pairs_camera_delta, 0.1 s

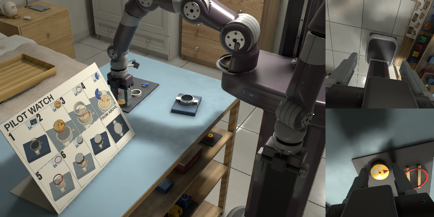R -169 -33 1491, 0 83 55, -86 -28 43, 54. L 299 194 947, 0 83 56, -83 -31 46, 94. Base. Camera 827, 0 -83 -56

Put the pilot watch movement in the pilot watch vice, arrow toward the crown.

R: position x=+0 y=+0 z=+0 rotation rx=+0.0 ry=-0.2 rz=-0.1 grip=-24 | L: position x=+0 y=+0 z=+0 | base forward=+0 left=+0 turn_left=+0.0
